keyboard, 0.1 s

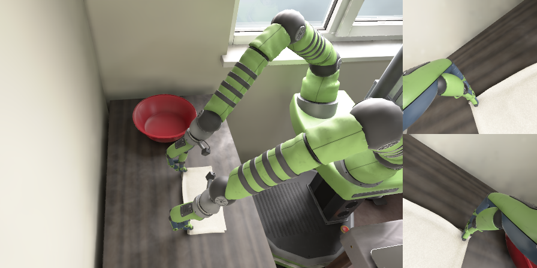R -13 871 624, 9 100 1, -99 9 -12, 0, tips 16 26 147, 17 39 143, 6 35 77. L 15 872 401, 8 100 1, 99 -8 12, 0, tips 16 -26 147, 15 -41 143, 6 -37 70. Camera 1703, 5 73 68, 100 -7 0

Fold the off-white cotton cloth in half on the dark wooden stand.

R> z3 thumb 0 -6 0 index -1 9 2 middle 0 0 3 L> z4 thumb 0 6 0 index -1 -10 2 middle 0 1 5
